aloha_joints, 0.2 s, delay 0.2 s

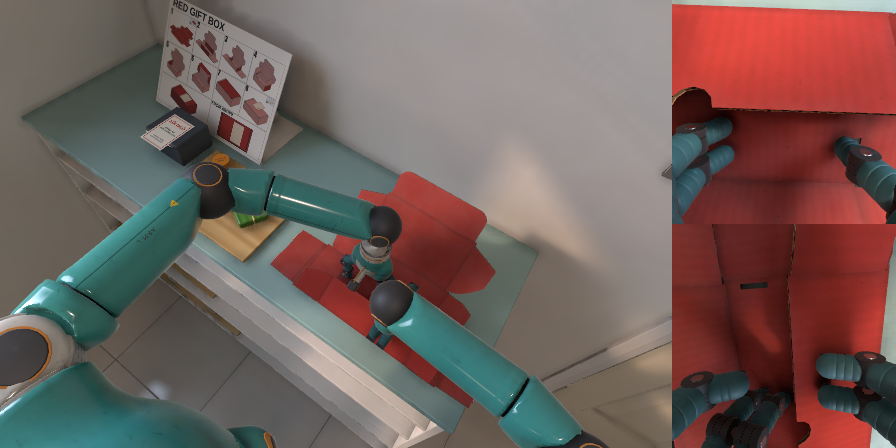R joints 97 48 -78 110 63 -82 -93, 514 -68 860, 36 -1 -93, -93 2 -36, 44, tips 0 -32 129, 12 28 128, -12 30 128. L joints 104 35 -83 76 92 -79 -27, 542 25 839, 0 -1 -100, 2 100 -1, 76, tips 0 47 146, 12 -46 147, -12 -46 147. Torso joints 430. Base. Camera 158 -110 1645, 49 29 -82, 59 -80 7
[1.821, 0.603, -1.452, 1.328, 1.605, -1.381, -0.479, 0.60, 0.000, 0.047, 0.146, 0.012, -0.046, 0.147, -0.012, -0.046, 0.147, 1.702, 0.830, -1.356, 1.912, 1.103, -1.428, -1.617, 0.35, 0.000, -0.032, 0.129, 0.012, 0.028, 0.128, -0.012, 0.030, 0.128, 0.430, 0.000, 0.000, 0.000]

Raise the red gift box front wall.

[1.807, 0.593, -1.460, 1.311, 1.604, -1.375, -0.502, 0.63, 0.000, 0.048, 0.146, 0.012, -0.048, 0.147, -0.012, -0.048, 0.147, 1.695, 0.819, -1.366, 1.881, 1.076, -1.415, -1.619, 0.35, 0.000, -0.032, 0.129, 0.012, 0.031, 0.133, -0.012, 0.029, 0.133, 0.429, 0.000, 0.000, 0.000]
